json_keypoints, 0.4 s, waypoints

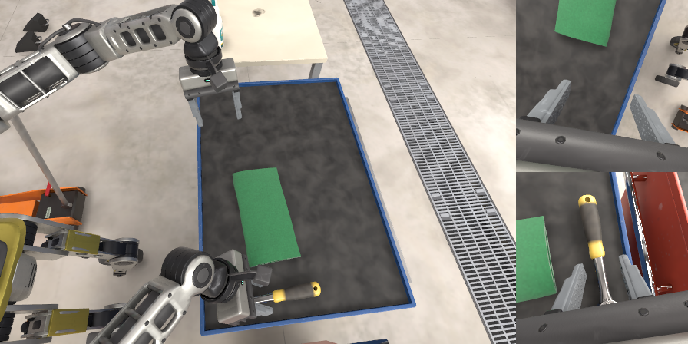R 632 -134 48, 57 -19 -80, 5 -96 26, 45. L 570 247 147, 11 -23 -97, -99 -9 -9, 80. Camera 592 -163 648, 9 46 -89, 99 -11 4
{"right": {"points": [563.7, -110.8, 143.8, 630.1, -102.3, 39.1, 633.2, -164.8, 56.0]}, "left": {"points": [557.5, 275.3, 263.0, 520.9, 243.1, 142.5, 619.8, 251.8, 151.4]}}

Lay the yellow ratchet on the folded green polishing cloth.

{"right": {"points": [565.9, -109.9, 117.9, 632.5, -106.4, 14.4, 634.7, -159.8, 28.8]}, "left": {"points": [556.8, 275.2, 263.1, 520.6, 242.9, 142.6, 619.5, 251.8, 151.7]}}
